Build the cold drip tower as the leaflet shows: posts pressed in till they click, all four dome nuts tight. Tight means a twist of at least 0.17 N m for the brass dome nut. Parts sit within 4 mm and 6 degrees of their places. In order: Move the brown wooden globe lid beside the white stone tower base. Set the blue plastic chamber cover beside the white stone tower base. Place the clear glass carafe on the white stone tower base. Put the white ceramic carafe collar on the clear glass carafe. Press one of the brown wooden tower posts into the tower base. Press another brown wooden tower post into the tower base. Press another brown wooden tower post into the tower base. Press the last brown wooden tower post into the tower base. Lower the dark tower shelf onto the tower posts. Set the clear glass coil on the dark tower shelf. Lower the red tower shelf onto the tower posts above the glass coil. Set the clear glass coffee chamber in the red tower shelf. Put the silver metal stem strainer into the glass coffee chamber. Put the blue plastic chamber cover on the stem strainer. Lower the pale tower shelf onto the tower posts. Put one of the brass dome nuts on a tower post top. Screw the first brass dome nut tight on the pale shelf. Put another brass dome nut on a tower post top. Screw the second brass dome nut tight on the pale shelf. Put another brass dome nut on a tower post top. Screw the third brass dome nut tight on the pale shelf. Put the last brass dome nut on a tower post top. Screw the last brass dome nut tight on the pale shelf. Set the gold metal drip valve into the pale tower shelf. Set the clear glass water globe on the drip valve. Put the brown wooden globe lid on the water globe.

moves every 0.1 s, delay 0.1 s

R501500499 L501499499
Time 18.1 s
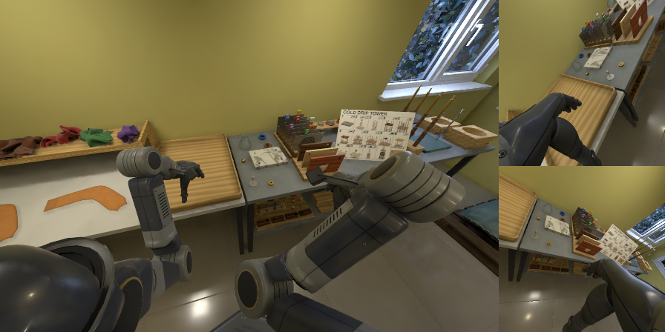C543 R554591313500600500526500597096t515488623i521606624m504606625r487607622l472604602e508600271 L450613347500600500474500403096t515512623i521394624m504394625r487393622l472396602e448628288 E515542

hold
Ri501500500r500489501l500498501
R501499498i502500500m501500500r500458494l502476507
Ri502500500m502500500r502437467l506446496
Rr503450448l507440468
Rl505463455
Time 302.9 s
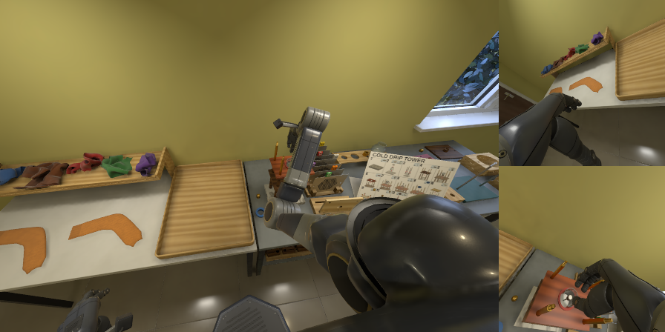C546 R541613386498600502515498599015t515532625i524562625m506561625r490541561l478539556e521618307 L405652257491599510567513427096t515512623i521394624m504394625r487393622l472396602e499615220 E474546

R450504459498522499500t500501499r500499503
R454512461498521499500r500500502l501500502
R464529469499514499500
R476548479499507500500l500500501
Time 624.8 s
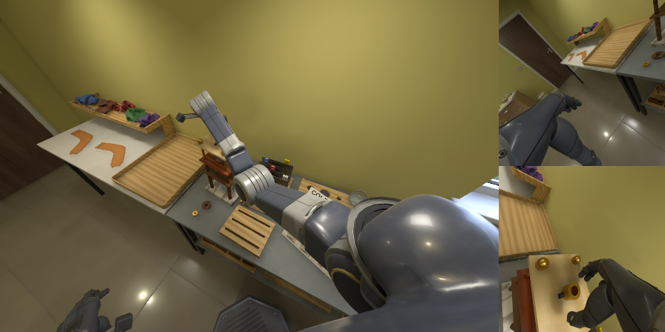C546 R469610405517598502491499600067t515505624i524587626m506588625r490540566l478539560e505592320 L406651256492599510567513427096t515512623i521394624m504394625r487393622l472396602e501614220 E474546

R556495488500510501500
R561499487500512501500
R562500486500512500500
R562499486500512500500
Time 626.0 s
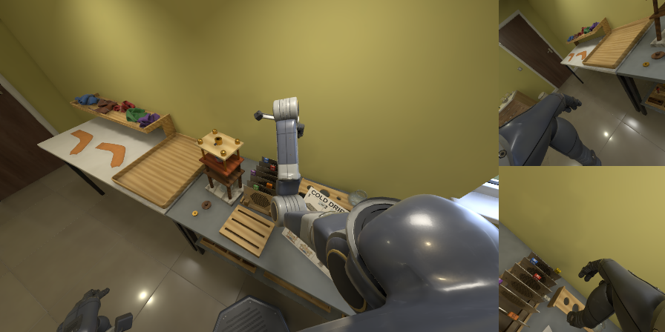C546 R548611389513599495542499591067t515505624i524587626m506588625r490540566l478539560e532616313 L405651257491599510567513427096t515512623i521394624m504394625r487393622l472396602e500614221 E474546

R558515487500512500500
R557518487500512500500
R556521487501511500500
R555524487501511500500
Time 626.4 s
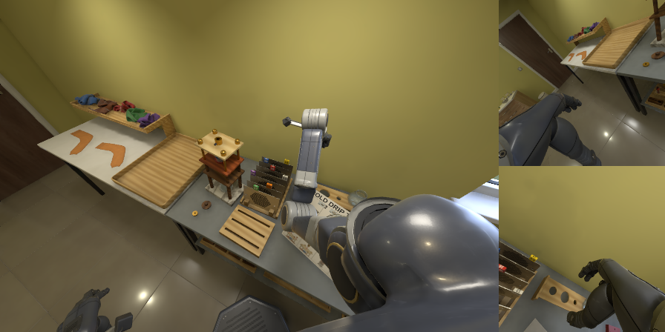C546 R574620383511599493558499581067t515505624i524587626m506588625r490540566l478539560e539620309 L405651257491599510567513427096t515512623i521394624m504394625r487393622l472396602e500614221 E474546

R554526487500512500500
R553526487500512500500
R553526487501512500500
R554526487501512500500
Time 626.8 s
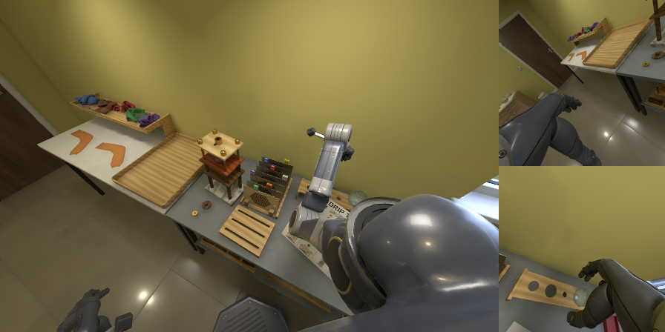C546 R598632378509599492572500569067t515505624i524587626m506588625r490540566l478539560e546622305 L405651257491599510567513427096t515512623i521394624m504394625r487393622l472396602e500614221 E474546

R554526487501511500500
R553526487501511500500
R553525487501512500500
R553525488501512500500
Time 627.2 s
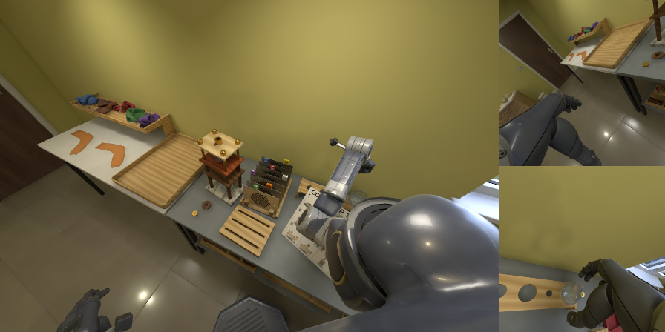C546 R622644373506599491583500555067t515505624i524587626m506588625r490540566l478539560e553621306 L405651257491599510567513427096t515512623i521394624m504394625r487393622l472396602e500614221 E474546

R547525489501510500500
R537525491500507500500
R525524494500504499500
R511522497501502499500
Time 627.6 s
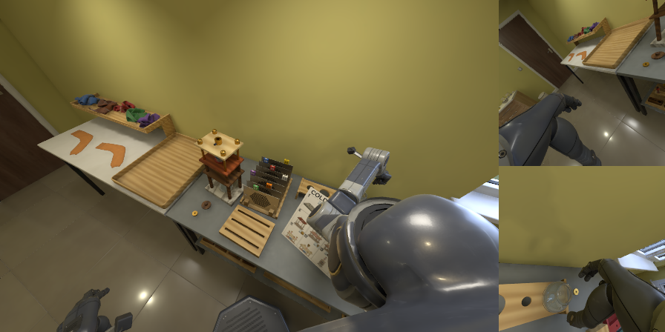C546 R639656369504599490589501545067t515505624i524587626m506588625r490540566l478539560e560619307 L405651257491599510567513427096t515512623i521394624m504394625r487393622l472396602e499615221 E474546

R502516498
hold
R499500499
hold
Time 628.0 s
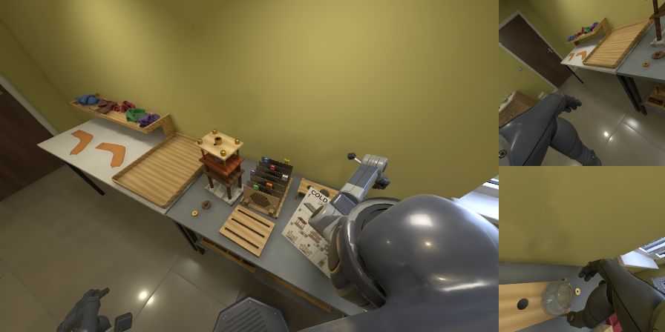C546 R640660369504599491589500545067t515505624i524587626m506588625r490540566l478539560e560619306 L405651257491599510567513427096t515512623i521394624m504394625r487393622l472396602e500615221 E474546

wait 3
R499498499
hold
R499498499
hold
hold
R499504500
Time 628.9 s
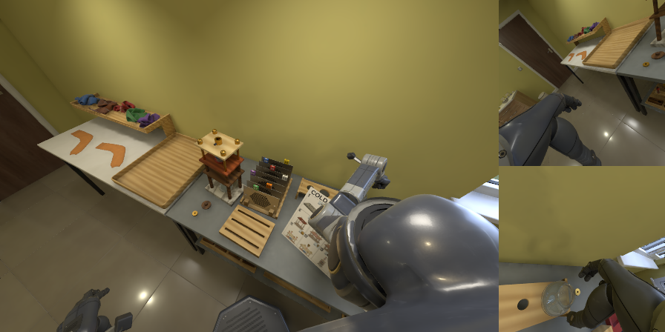C546 R640660369504599491589500545067t515505624i524587626m506588625r490540566l478539560e560619306 L405651257491599510567513427096t515512623i521394624m504394625r487393622l472396602e499615221 E474546

R499511501
R499518501
R499522499
R500519498
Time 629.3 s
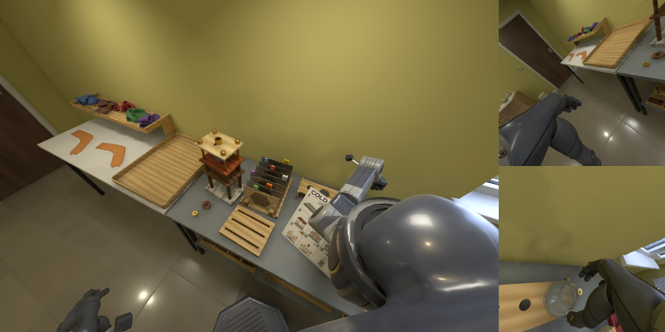C546 R640666370504599491589500545067t515505624i524587626m506588625r490540566l478539560e560620306 L405651257491599510567513427096t515512623i521394624m504394625r487393622l472396602e500615221 E474546

R500513498
R499509499
R499506499
R500503499
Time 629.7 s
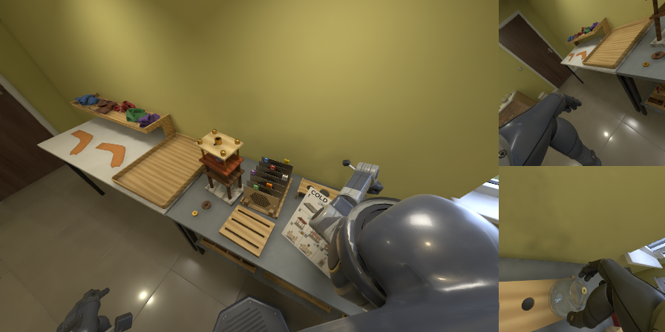C546 R640672370504599491589500545067t515505624i524587626m506588625r490540566l478539560e560620305 L405651257491599510567513427096t515512623i521394624m504394625r487393622l472396602e499615221 E474546

hold
hold
hold
Rt500505500i499496500m500495500
hold
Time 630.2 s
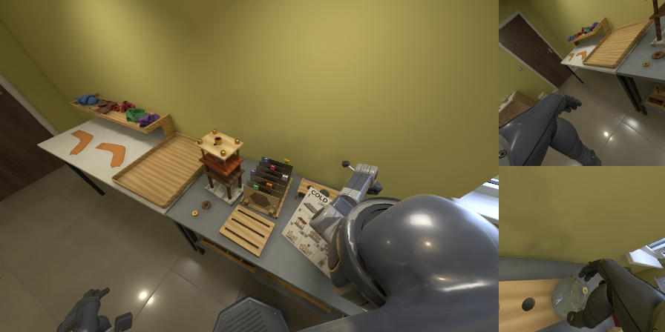C546 R640673370504599491589500545065t515506624i524586626m506587625r490540566l478539560e561620305 L405651257491599510567513427096t515512623i521394624m504394625r487393622l472396602e499615221 E474546

Rt500505500i500496500m500495500
Rt500504500i500496500m500495500
Rt500504500i500496500m500495500
Rt500504500i500495500m500495500
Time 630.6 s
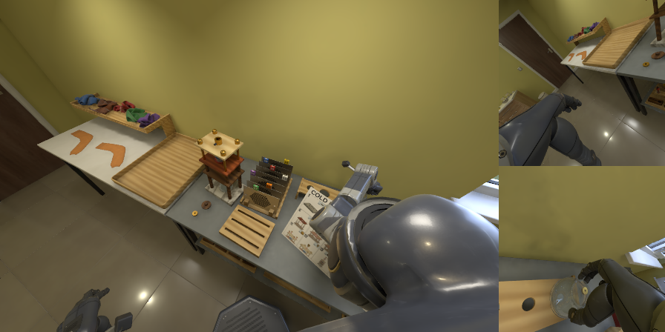C546 R640673370504599491589500545053t515512624i524581626m506580625r490540566l478539560e561620305 L405651257491599510567513427096t515512623i521394624m504394625r487393622l472396602e499615221 E474546

Rt500504500i500495500m500495500
Rt500504500i500495500m500495500
Rt500499500i500494500m500501500
Rt500504500i500498500m500499500
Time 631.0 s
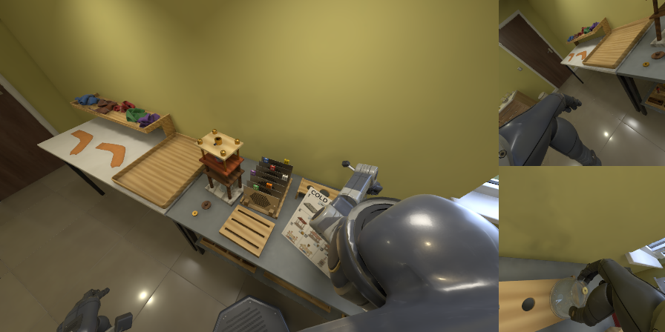C546 R640673370505599491589500545048t515513625i524576626m506577625r490540566l478539560e561620305 L405651257491599510567513427096t515512623i521394624m504394625r487393622l472396602e499615221 E474546

Rt501512499i500496499m500495499r500500498l500501498
R499499498t501519497i499494498m500492498r500500497l501500497
Ri499492498m500492498r500500497l501501497
Rt501518497i499490499m500490498r500500497l501501497
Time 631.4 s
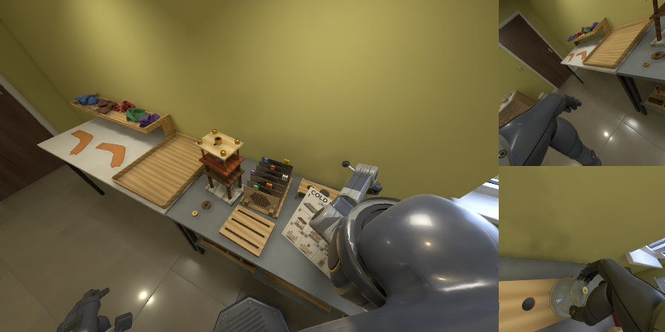C546 R640673370504599491589500545045t515516624i524576625m506577625r490540563l479539557e560620305 L405651257491599510567513427096t515512623i521394624m504394625r487393622l472396602e499615221 E474546

Rr500500497
Rr500500497l500500498
Ri499490498r500500497l500500498
R498491499
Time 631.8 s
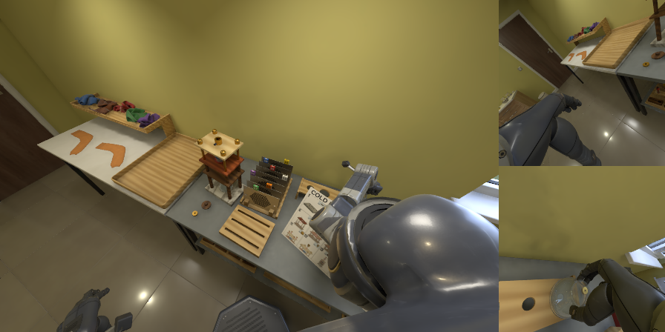C546 R640673370505599491589500545045t515516624i524576626m507576626r490540559l479540554e560620305 L405651257491599510567513427096t515512623i521394624m504394625r487393622l472396602e499615221 E474546

R497476499r500501498l500501498
R488464499500498500500
R472459499500495500500
R459459499500492500500r499501499l500501499
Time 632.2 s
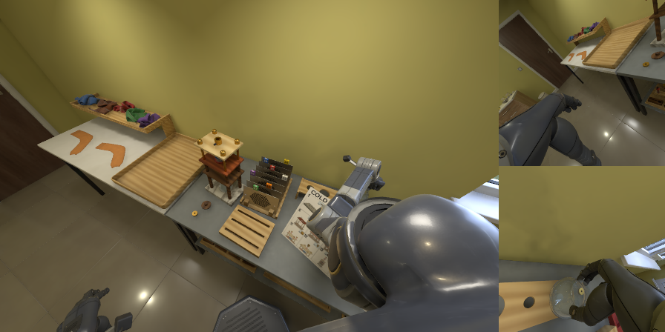C546 R633660370505600491588500548045t515516625i524575625m507576626r490541557l478541552e556622304 L405651257491599510567513427096t515512623i521394624m504394625r487393622l472396602e499615221 E474546

R451461500500490500500
R448463500500490501500
R448464500499490501500r500501499
R448464500499490500500
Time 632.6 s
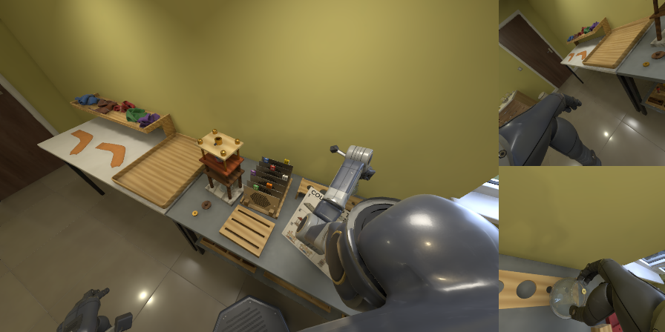C546 R612643371506600493580499561045t515516625i524575625m507576626r490542557l478542551e548626300 L405651257491599510567513427096t515512623i521394624m504394625r487393622l472396602e500615221 E474546

R448463500499490500500
R447463500499489501500
R447463500500489501500
R449464500500490501500t502518496
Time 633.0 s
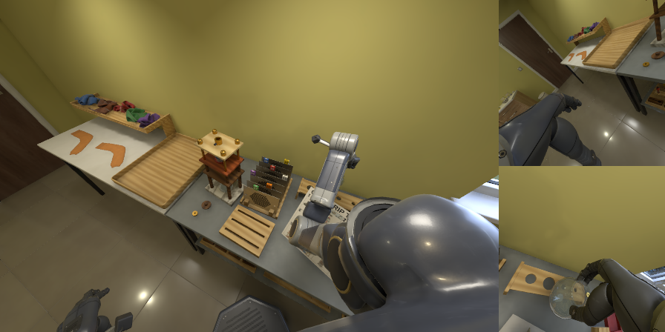C546 R589628371508599494569499573045t515516625i524575625m507576626r490543556l478542551e543626300 L405651257491599510567513427096t515512623i521394624m504394625r487393622l472396602e500614221 E474546

R452466499500491500500
R457469499499491500500
R463473500499492501500
R474481500500495501500
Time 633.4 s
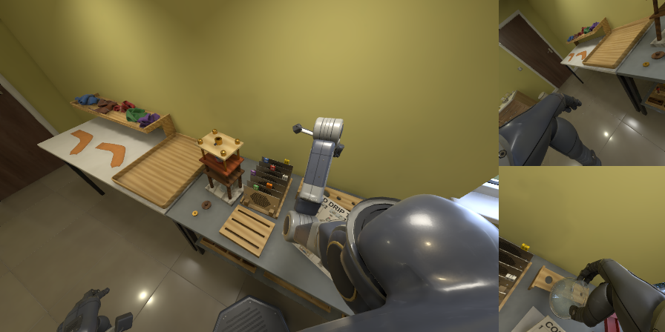C546 R570615371508599494559500581045t515515624i524575625m507576626r490543556l478542551e539622305 L405651257491599510567513427096t515512623i521394624m504394625r487393622l472396602e500614221 E474546

R489491499
hold
hold
hold
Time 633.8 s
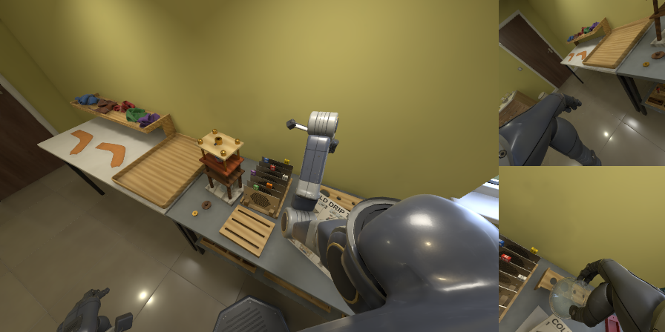C546 R567613371508600494557500582045t515515624i524575625m507576626r490543556l478542551e538622306 L405651257491599510567513427096t515512623i521394624m504394625r487393622l472396602e500614221 E474546

hold
B500502498
B502507492
B505515483
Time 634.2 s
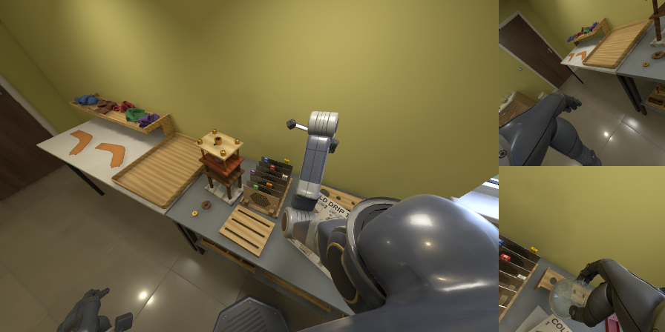C546 R567613371508600494557500582045t515515624i524575625m507576626r490543556l478542551e537622306 L405651257491599510567513427096t515512623i521394624m504394625r487393622l472396602e499614220 E474546

B508524474
R495497498 B511531465
B513538457
B515544450
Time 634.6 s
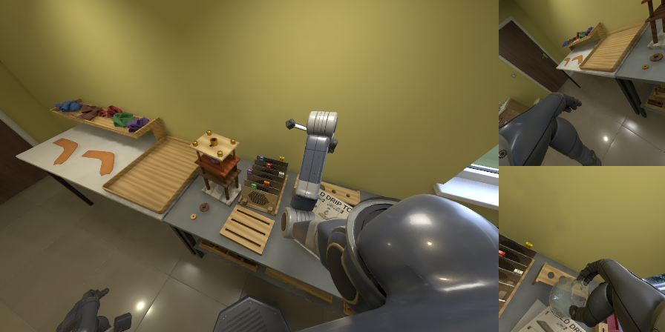C546 R566612371508600494557500582045t515515624i524575625m507576626r490543556l478542551e537622306 L404651257491599510567513427096t515512623i521394624m504394625r487393622l472396602e499615221 E474546

B518549444
B520554438
B522558433
B523561430
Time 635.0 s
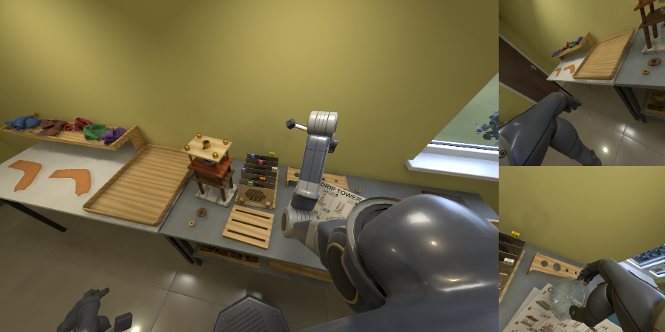C546 R567613372508600494557500582045t515515624i524575625m507576626r490543556l478542551e537622307 L405651257491599510567513427096t515512623i521394624m504394625r487393622l472396602e499615221 E474546

B524563428
B524564427
B525564426
B524563427
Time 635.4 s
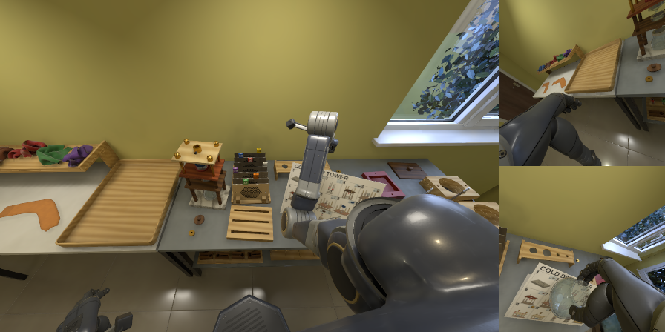C546 R567612372508600494557500582045t515515624i524575625m507576626r490543556l478542551e538622307 L405651257491599510567513427096t515512623i521394624m504394625r487393622l472396602e500615221 E474546

B523561429
B522559432
B521555436
B519551442
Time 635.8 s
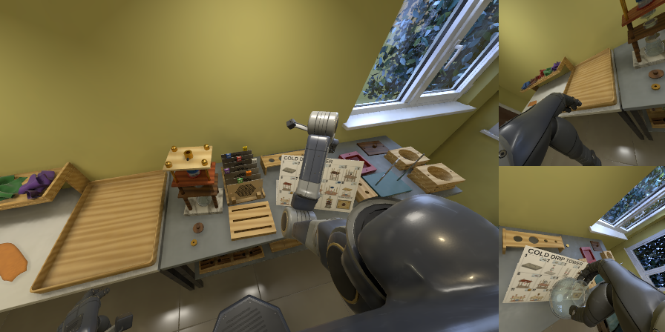C546 R567612372508600494557500582045t515515624i524575625m507576626r490543556l478542551e538622307 L405651257492599510567513427096t515512623i521394624m504394625r487393622l472396602e500615221 E474546

B516546448
B514540455
B512532462
B509525471
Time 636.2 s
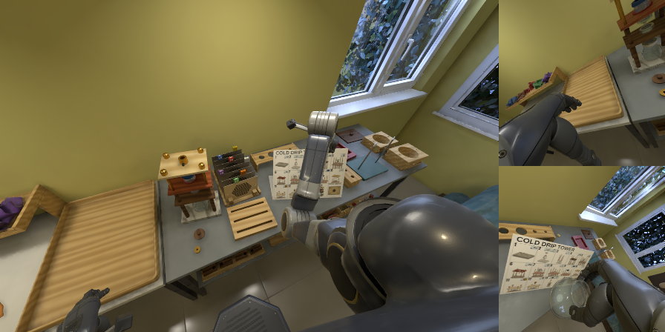C546 R568612372508600495557500582045t515515624i524575625m507576626r490543556l478542551e539622307 L406651257492599510567513427096t515512623i521394624m504394625r487393622l472396602e501614221 E474546

B505518479
B503511488
hold
hold
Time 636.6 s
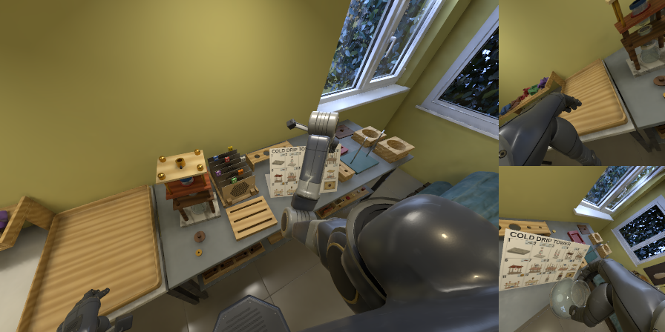C546 R568612371508600495557500582045t515515624i524575625m507576626r490543556l478542551e538622306 L406651257492599510567513427096t515512623i521394624m504394625r487393622l472396602e501614221 E474546

hold
hold
Rt502519498i498491499m500490497
hold
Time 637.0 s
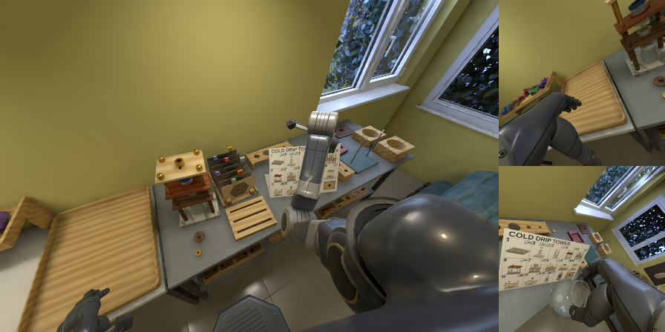C546 R567613371508600494557500582045t515515624i524575625m507576626r490543556l478542551e537622306 L405651257491599510567513427096t515512623i521394624m504394625r487393622l472396602e500614220 E474546

hold
hold
hold
R486492506500495500500
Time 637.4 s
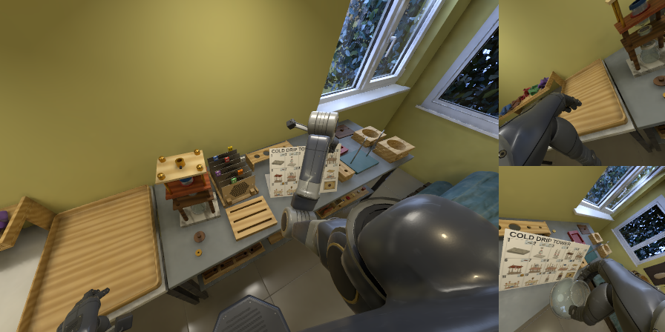C546 R567613371508600494557500582045t516515625i524575626m507576625r490543556l478542551e538622306 L405651257491599510567513427096t515512623i521394624m504394625r487393622l472396602e500614221 E474546

R471484514500490500500
R460478519500486500500
R453475522500484500500
R449473524500483500500
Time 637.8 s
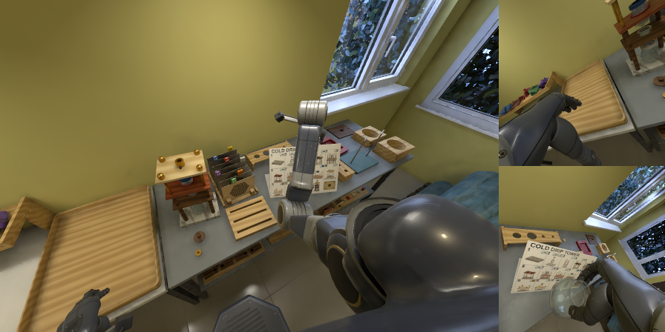C546 R551604380509599496540500592045t516515625i524575626m507575625r490543556l478542551e533615314 L405651257491599510567513427096t515512623i521394624m504394625r487393622l472396602e500614221 E474546

R449472525501482500500
R449472525501482500500
R449472525501482500500
R448472524501482500500
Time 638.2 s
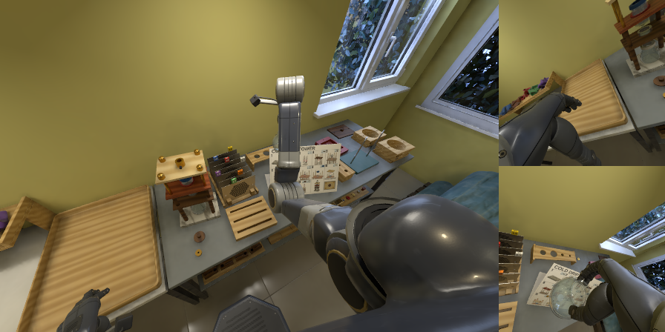C546 R528592392510599498513500599045t516515625i524575626m507575625r490543556l478542551e526603322 L405651257491599510567513427096t515512623i521394624m504394625r487393622l472396602e500614220 E474546

R448473523500482501500
R446474519500482501500
R443476512501482501500
R440480503501482500500
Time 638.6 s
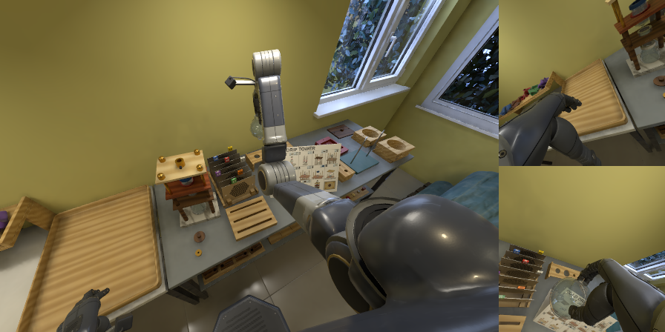C546 R504581401510599501486501599045t516515625i524575626m507575625r490543556l478542551e518589328 L405651256491599510567513427096t515512623i521394624m504394625r487393622l472396602e500614220 E474546

R439484494501482500500t500519496i499491498
R439489485501482501500
R440493478501482501500
R443496472501482501500
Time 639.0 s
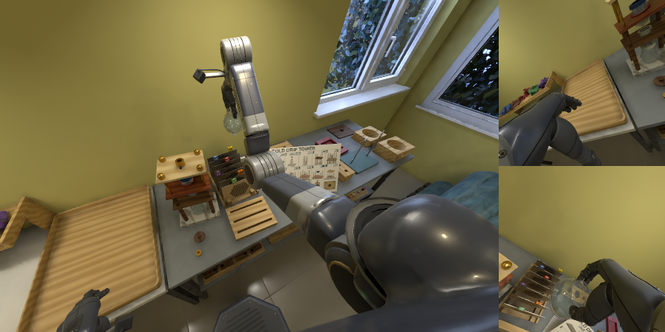C546 R477577396510599504459500591045t515515624i524575625m507575625r490543556l478542551e508583326 L405651256491599510567513427096t515512623i521394624m504394625r487393622l472396602e500614220 E474546

R445498469500482501500
R445499467500482500500
R445499467500482500500
R446499468500483501500
